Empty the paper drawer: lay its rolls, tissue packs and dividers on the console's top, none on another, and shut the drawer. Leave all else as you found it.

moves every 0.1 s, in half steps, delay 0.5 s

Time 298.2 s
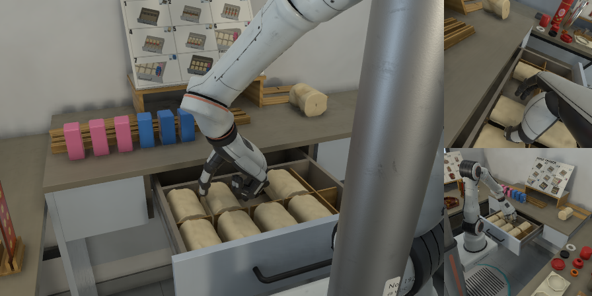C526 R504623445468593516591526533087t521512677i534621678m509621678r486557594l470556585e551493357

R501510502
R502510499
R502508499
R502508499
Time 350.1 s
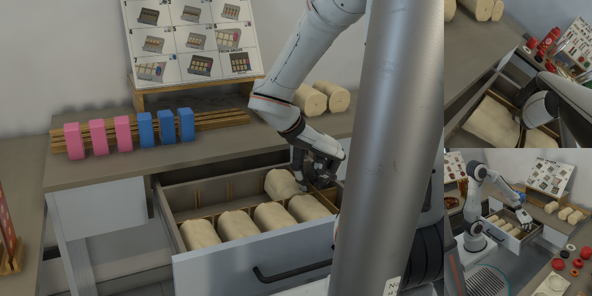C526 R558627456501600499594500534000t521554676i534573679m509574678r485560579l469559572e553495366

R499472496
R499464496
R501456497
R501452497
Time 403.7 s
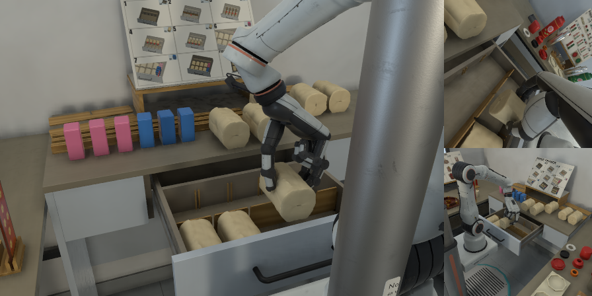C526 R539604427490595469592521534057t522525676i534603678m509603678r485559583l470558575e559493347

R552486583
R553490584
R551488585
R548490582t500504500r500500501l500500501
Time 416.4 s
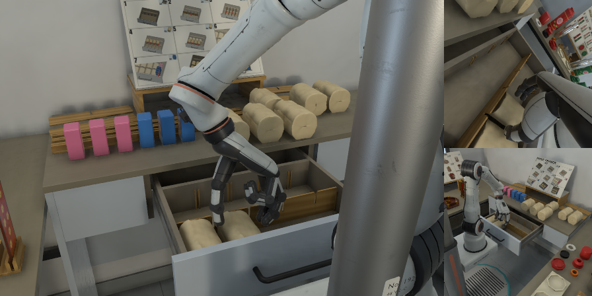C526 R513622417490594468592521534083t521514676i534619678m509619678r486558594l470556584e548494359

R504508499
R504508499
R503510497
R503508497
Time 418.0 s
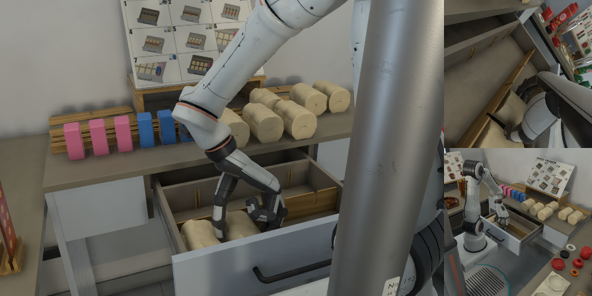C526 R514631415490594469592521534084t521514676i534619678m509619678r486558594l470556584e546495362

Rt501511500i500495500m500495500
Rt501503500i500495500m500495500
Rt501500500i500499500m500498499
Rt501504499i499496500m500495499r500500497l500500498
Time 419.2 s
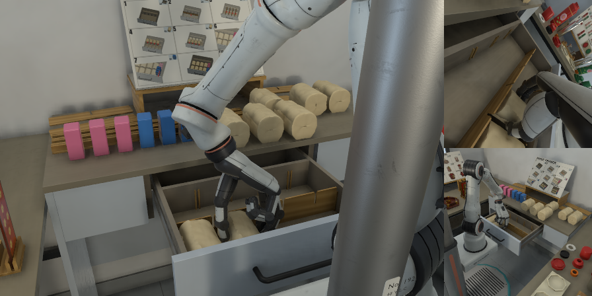C526 R514631415490594469592521534061t521524676i533606678m509605678r486557590l470556581e545495363

R504478500r499502498
R506472500i500496500m500496499
R504464500
R504456500t500507499m500496499
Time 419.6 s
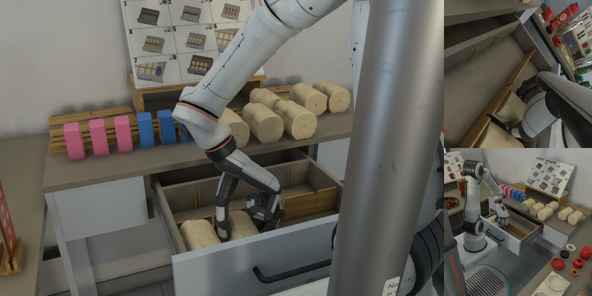C526 R514631415490594469592521534058t521524677i534604678m509604678r486558584l470557576e546495362

R505452502m500496499
R503450503
R507450506m500496499
R514448509i499496499
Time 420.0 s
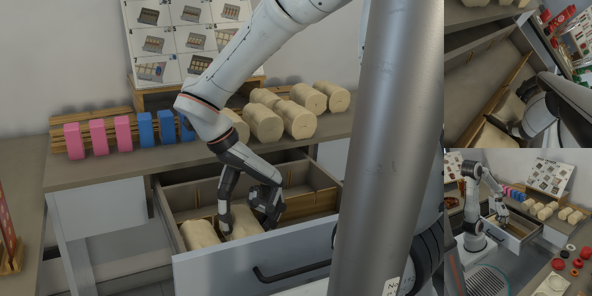C526 R515626415490594469592521534057t521525677i534604678m509603678r486560582l470558575e548494360

R524444518
R530442527
R537444528
R542446531
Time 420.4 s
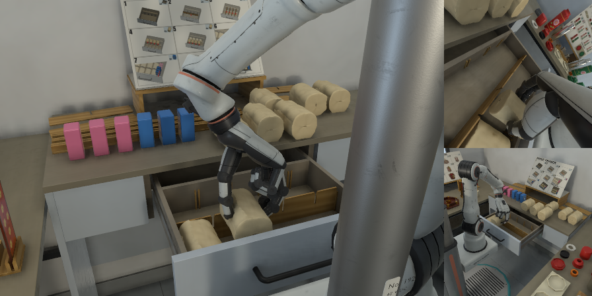C526 R516615416490595469592521534056t521526677i534603678m509603678r486560582l470558575e553493355

R546450535
R550456540
R558464548
R564474554
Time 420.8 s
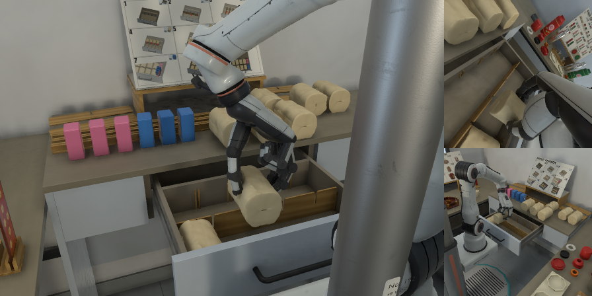C526 R521603421490594469592521534055t521526677i533602678m509602678r486560582l470558575e557493350

R567488560
R569496561
R570496563
R570494563
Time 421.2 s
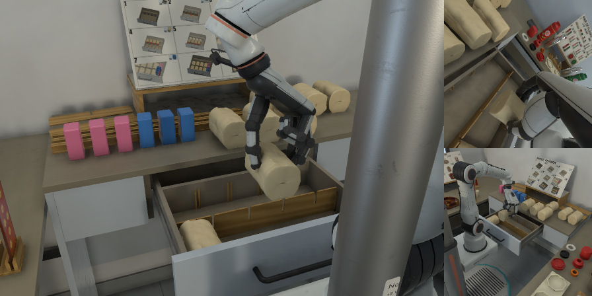C526 R532592429489594468592522534055t521526677i533602678m509602678r486560582l470558575e559493347

R571496565
R571496566
R570494567
R570492567
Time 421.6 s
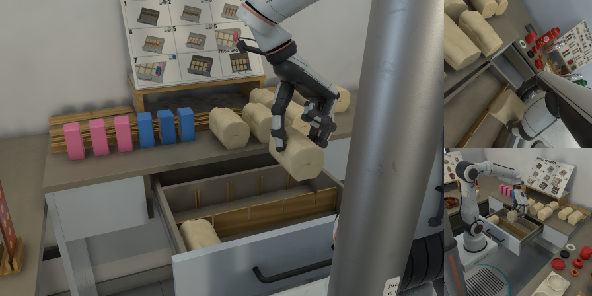C526 R546590442489594468592522533055t521526677i533602678m509602678r486560582l470558575e557493351

R572490562
R570490558
R565490560
R556494566
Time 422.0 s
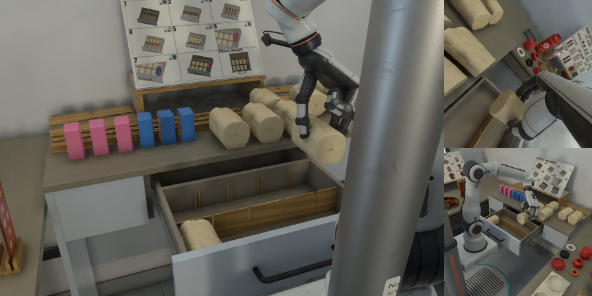C526 R562588456489594467592522533055t521526677i533602678m509602678r486560582l470558575e556494361

R537498567
R520502572
R503504572
R494504571
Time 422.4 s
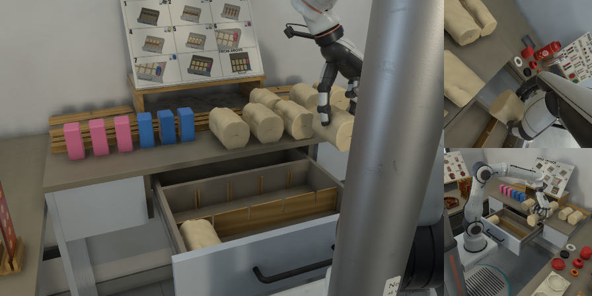C526 R577586470489594468592522533055t521526677i533602678m509602678r486560582l470558575e557496372

R489504571
R489502569
R491504564
R493506559
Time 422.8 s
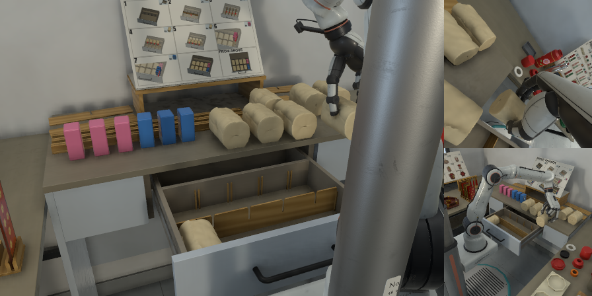C526 R585586485490594468592522533055t521526677i533602678m509602678r486560582l470558575e559501386

R489508549
R486508542
R485512534
R489514526
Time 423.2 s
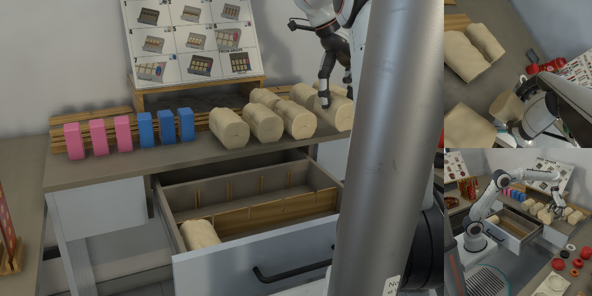C526 R582587501490594468592521534055t521526677i533602678m509602678r486560582l470558575e559509400

R492514518
R496512512
R498512505
R498510501
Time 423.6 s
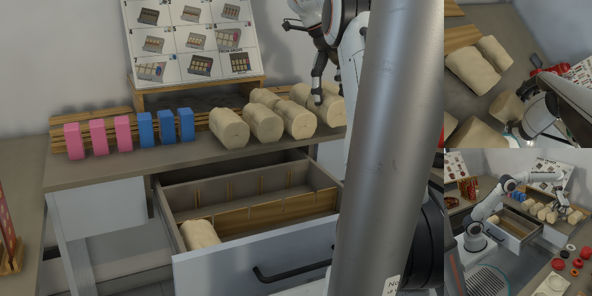C526 R580589512490594468592521534055t521526677i533602678m509602678r486560582l470558575e558518411

R500504500
R500500500
hold
hold
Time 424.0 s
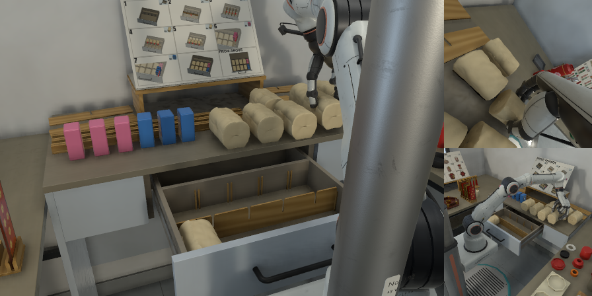C526 R579593516490594468592521534055t521526677i533602678m509602678r486560582l470558575e557523416

hold
hold
hold
R500496496
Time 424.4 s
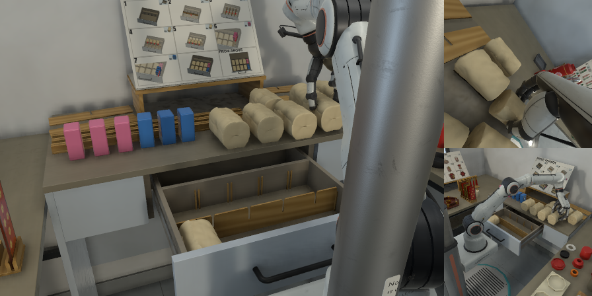C526 R578595516490594468592521534055t521526677i533602678m509602678r486560582l470558575e557524416

R500496494
hold
R499498498
hold
hold
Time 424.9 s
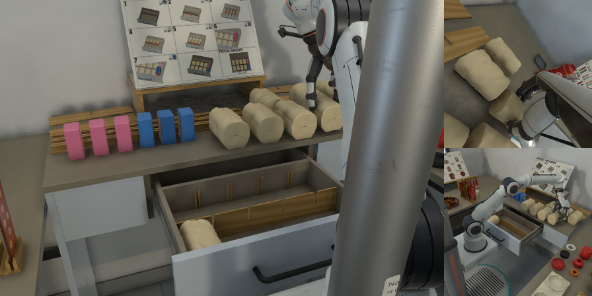C526 R578595516490594468592521534055t521526677i533602678m509602678r486560582l470558575e557524416

R499502498
R500506500
R500508500
R502506499
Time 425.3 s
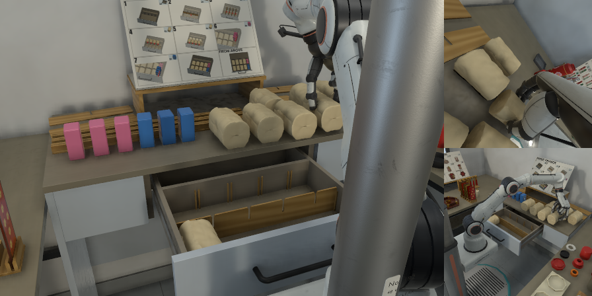C526 R578594516490594469592521534055t521526677i533602678m509602678r486560582l470558575e557523416

R502506499
R502508499
R499504498
hold
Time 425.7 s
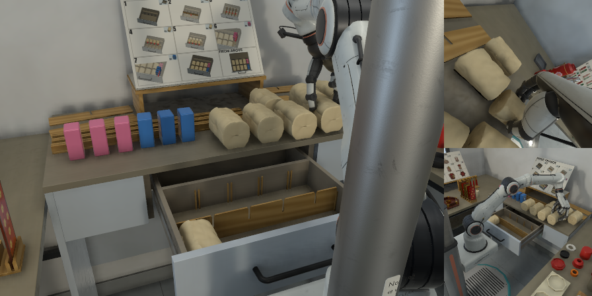C526 R578595516490594468592521534055t521526677i533602678m509602678r486560582l470558575e557524416

hold
hold
Rl500500501
Rt500504500i500499500m500499500r500499503l501499502
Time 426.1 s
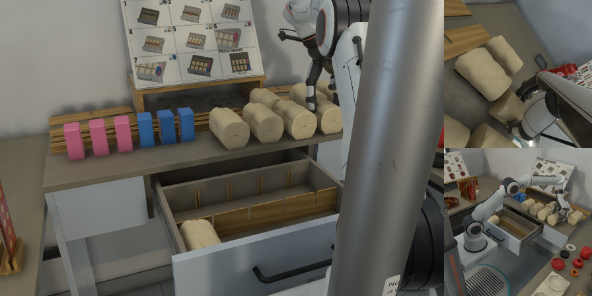C526 R579597516490594468592521534054t521526677i533602678m509602678r486560582l470558575e557524417

Rt500497500i500507500m500507500r500497505l501497504
Rt500495500i500509500m500510500r500498509l501498507
Rt500496500i500508500m499509500l500499506
Rt500497500m499505500r500500506
Rm500501500l500500502
Rt500497500i500502500m500501500l500500502
Rt500497500i500503500m500503500
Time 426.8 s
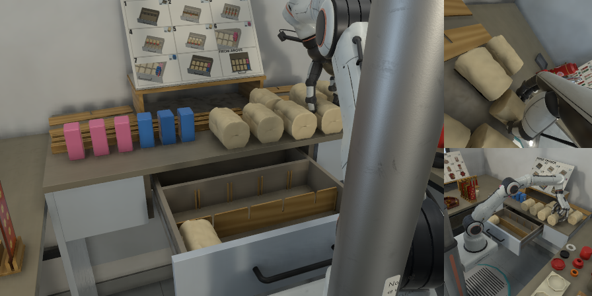C526 R578597516490594469592521534059t521525677i533605678m509605678r486558585l470556577e557524417

hold
hold
Rt500498500i500502500m500502500
Rt500496500i500504500m500504500
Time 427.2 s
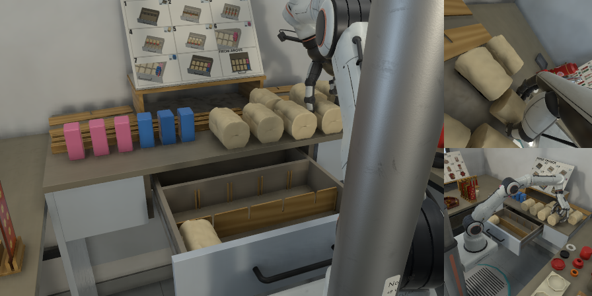C526 R578598516490594468592521534072t521520677i533613678m509613678r486557594l470555583e557524417

R501496497
R502494499
R502492499
R503490497
R503486497
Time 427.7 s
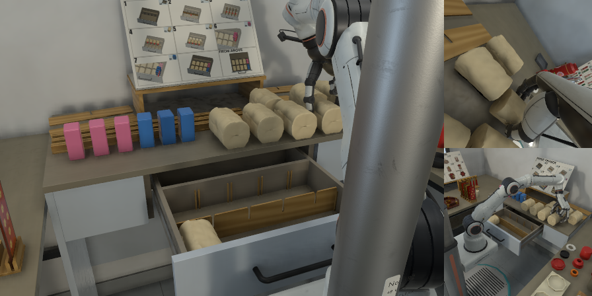C526 R578598516490594468592521534078t521517677i534616678m509616678r486557594l469555585e557524417

R504484499
R502484499
R502484499
R504482499
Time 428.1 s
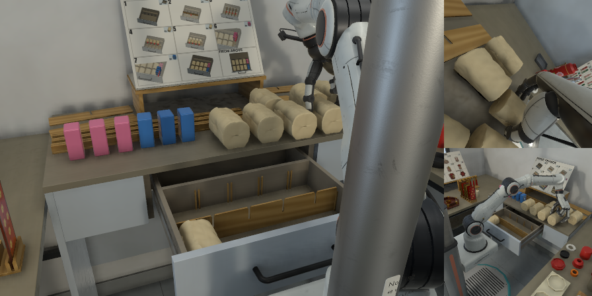C526 R579597516490594468592521534084t521514677i534619678m509620678r486557594l469555585e557524417

R507470491
R510456483
R511448478
R511454478
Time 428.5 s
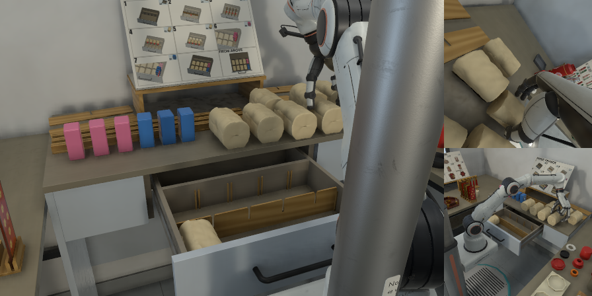C526 R579594516490594469592521534084t521514677i534619678m509620678r486557594l469555585e558524417

R506472487
R502490495
hold
hold
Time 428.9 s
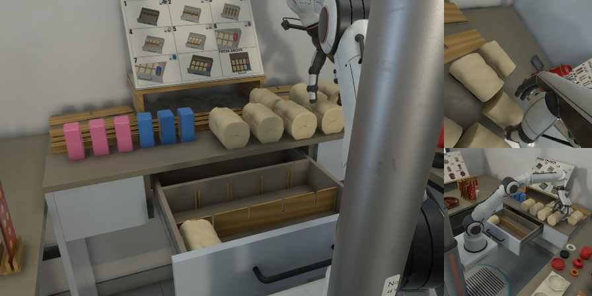C526 R581588515490594469592521534084t521514677i534619678m509620678r486557594l469555585e558522415

R497498488498500501500t500501500
R494498474t501505500i500498500m500498500r500500498l501500499
R488496453500500504500t500501500i500499500r500500499l501500500
R482494434500500506500
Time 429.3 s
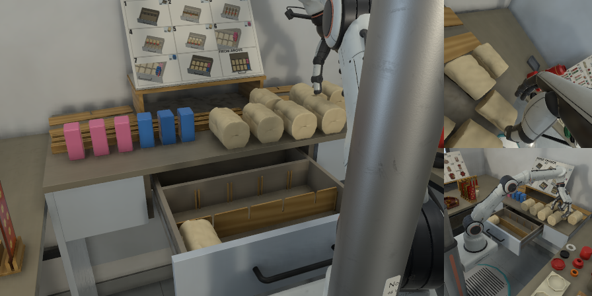C526 R582581512490594469592521534084t521514677i534619678m509620678r486557594l469555585e559520413

R478492416498500507500r500500501
R471492406498500507500t500499500
R469494405498500507500
R465496411496500506500
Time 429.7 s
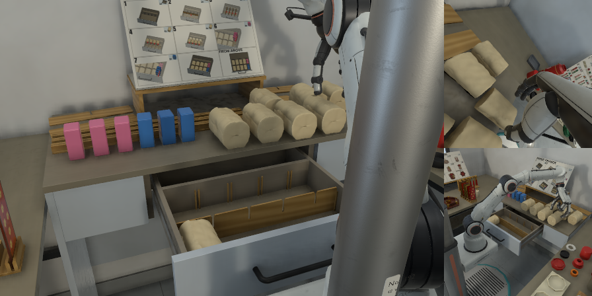C526 R582582510490594468592521534083t521515677i534619678m509620678r486557594l470555584e559518411

R453504420496500506500t500504500i500498500m500498500r500500499l500500499
R445510425496500506500t500501500i500499500m500499500r499500500l500501500
R436514431496500506500t500503500i500498500m500498500r500500499l500500499
R433516438494500507500t500499500i501500500m501500500r500500501l500500501
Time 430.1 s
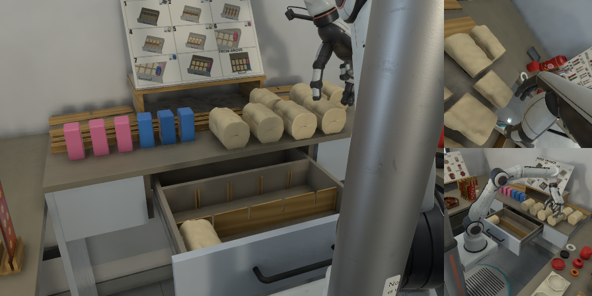C526 R577581493485593468590526534082t521515677i534618678m509618678r486557594l470555585e558505394

R424516440495500509500i501500500
R423516440497500508500i500501500m500501500
R425516441496500506500i499500500
R429516444496500506500
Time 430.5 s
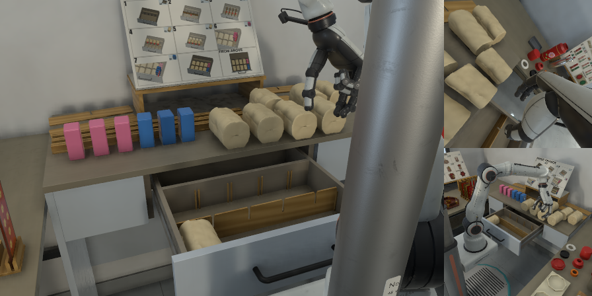C526 R566582475480592467589531533079t521517677i533617678m509617678r486557593l470556584e557498377

R429514444495500509500
R429514440495500509500
R429514440497500508500
R428512438497500508500
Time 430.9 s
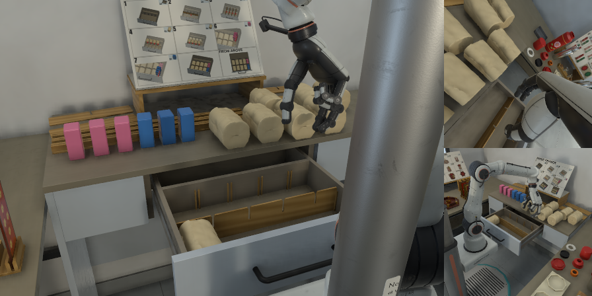C526 R550586461476591465588536533079t521516677i534617678m509617678r486557594l470555585e555495367

R430512442497500508500
R429516444497500508500
R429518444497500508500
R429520444495500509500
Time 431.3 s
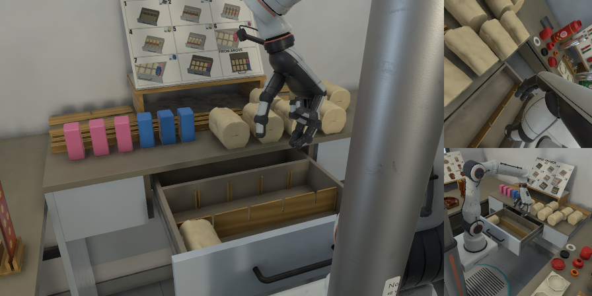C526 R534589448472589463586540532079t521516677i533617678m509617678r486557594l470556585e555494360

R435522444497500508500
R443526449497500508500
R457534457
R472544466
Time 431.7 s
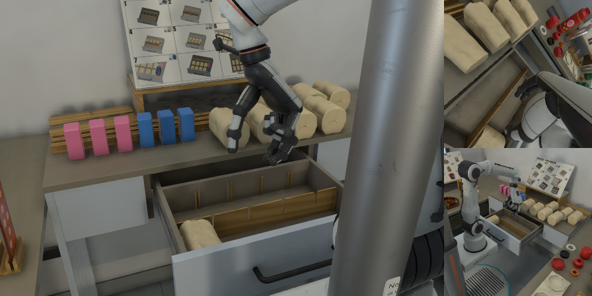C526 R518593435468587462584544531079t521516677i533617678m509617678r486557594l470556585e556493354

R482550475
R490552480
R492554480499500503500
R494556479
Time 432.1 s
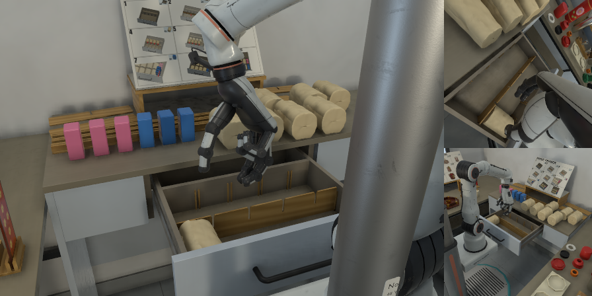C526 R503598423465585460582548530079t521516677i533617678m509617678r486557594l470556585e556493352

R495550483
R497540486
R497528488
R499516492
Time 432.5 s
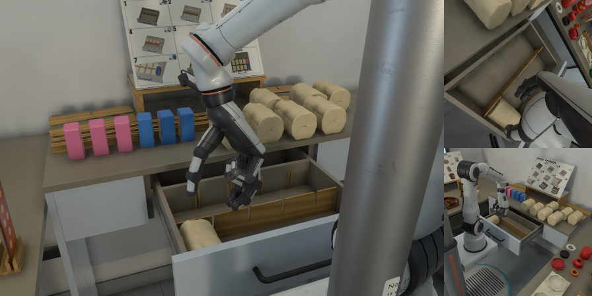C526 R498609416464584460582549530079t521516677i533617678m509617678r486557594l470556585e554493354

R501506497
R502502499
hold
hold
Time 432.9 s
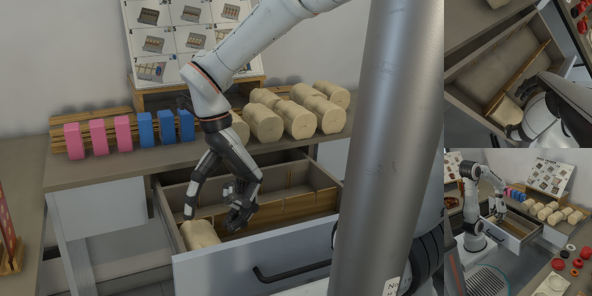C526 R497620412463584459581550530079t521516677i533617678m509617678r486557594l470556585e552493357

hold
hold
R503500501
hold
R503500501
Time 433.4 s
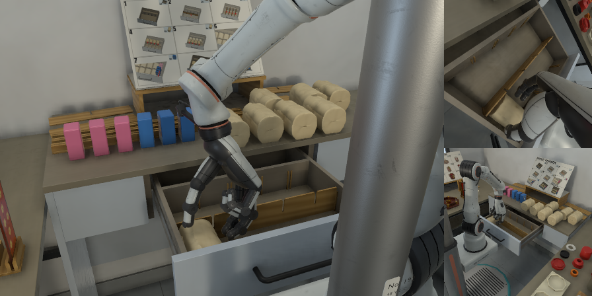C526 R496622411463584459581550530079t521516677i533617678m509617678r486557594l470556585e551494357

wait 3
R501504497
R501508497
R500510496
R500510496503500501500
R501510497
R503508497
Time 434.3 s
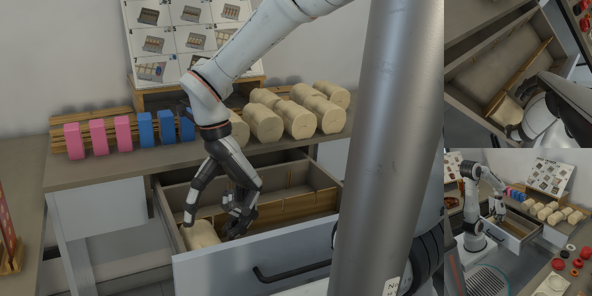C526 R496623411463584459581550530079t521516677i533617678m509617678r486557594l470556585e551494357

R503508497
R501510497
R501510497
R500510496
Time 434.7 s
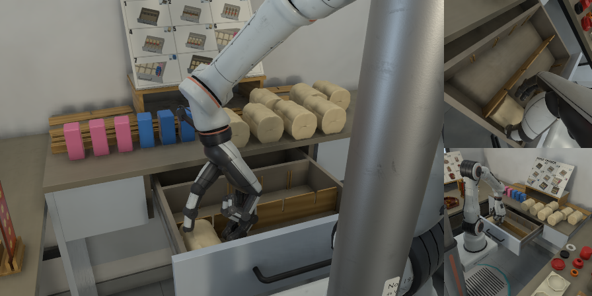C526 R496625411463584460581550531079t521516677i533617678m509617678r486557594l470556585e551494358

R501508497
R501508497
R503508497
R503508497
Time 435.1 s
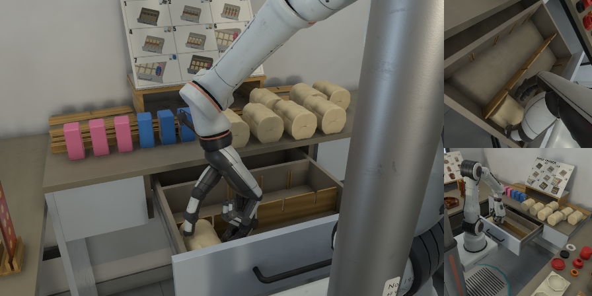C526 R496628410463584460581550531079t521516677i533617678m509617678r486557594l470556585e550494358

R504508499
R502508499
R501510497
R503510497t500502500
